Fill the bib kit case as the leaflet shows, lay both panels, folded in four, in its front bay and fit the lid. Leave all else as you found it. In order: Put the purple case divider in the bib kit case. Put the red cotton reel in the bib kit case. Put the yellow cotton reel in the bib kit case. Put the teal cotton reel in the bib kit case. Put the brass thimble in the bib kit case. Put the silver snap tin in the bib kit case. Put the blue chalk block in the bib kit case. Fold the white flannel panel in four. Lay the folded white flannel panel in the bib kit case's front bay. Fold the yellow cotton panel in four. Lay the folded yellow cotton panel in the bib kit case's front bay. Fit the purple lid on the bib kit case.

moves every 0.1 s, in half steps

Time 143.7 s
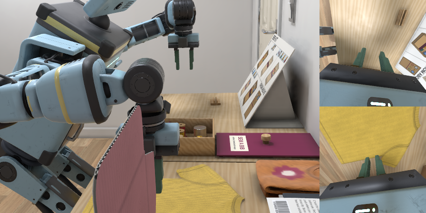C517 R491588412501600501599499487016e415545423 L519570603500600499599500485040e508533677

B501493500
hold
hold
hold
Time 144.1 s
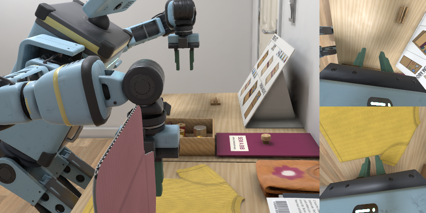C517 R491588410501600501599499487016e415545422 L519570601500600499599500485040e508533675

hold
hold
R512500515500500500540
R526498535500500500540
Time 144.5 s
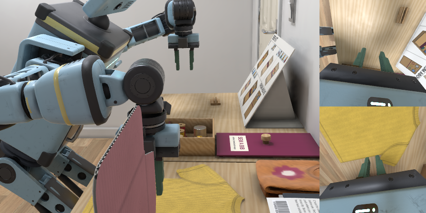C517 R491588411501600501599499487025e415545422 L519570601500600499599500485040e508533675

R543494553500500500535
R553492567
R562494577
R565496580
